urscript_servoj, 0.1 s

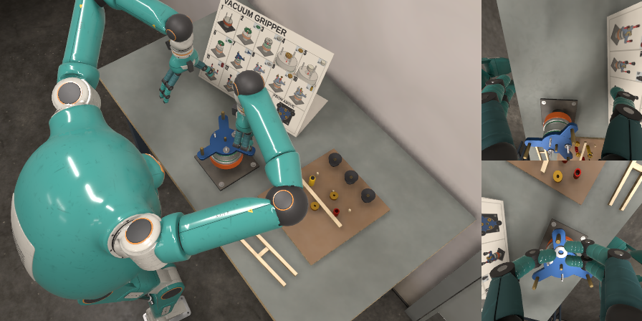R joints 120 52 -68 104 -72 98 46, 437 -61 186, 1 -1 -100, -82 -57 0, 11, tips 0 -16 130, 12 11 130, -12 12 131. L joints 121 84 -78 125 -67 91 73, 384 217 163, -1 0 -100, 100 9 -1, 126, tips 0 84 140, 12 -83 141, -12 -83 141. Torso joints 425. Base. Camera 63 -672 1284, 25 44 -86, 87 -50 0
servoj([2.0908, 0.9079, -1.1910, 1.8144, -1.2601, 1.7188, 0.8083]) # right
rq_move(233) # right
set_thumb([0.000, -0.016, 0.130]) # right
set_index([0.012, 0.011, 0.130]) # right
set_middle([-0.012, 0.012, 0.131]) # right
servoj([2.1153, 1.4718, -1.3675, 2.1865, -1.1627, 1.5802, 1.2681]) # left
rq_move(0) # left
set_thumb([0.000, 0.084, 0.140]) # left
set_index([0.012, -0.083, 0.141]) # left
set_middle([-0.012, -0.083, 0.141]) # left
set_torso([0.425])
set_base([0.000, 0.000, 0.0000])

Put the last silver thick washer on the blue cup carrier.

servoj([2.1209, 0.8133, -1.1909, 1.8313, -1.2488, 1.6974, 0.9235]) # right
rq_move(255) # right
set_thumb([0.000, -0.013, 0.128]) # right
set_index([0.012, 0.009, 0.130]) # right
set_middle([-0.012, 0.008, 0.129]) # right
servoj([2.1153, 1.4726, -1.3671, 2.1869, -1.1626, 1.5796, 1.2676]) # left
set_thumb([0.000, 0.084, 0.141]) # left
set_index([0.012, -0.082, 0.142]) # left
set_middle([-0.012, -0.083, 0.142]) # left
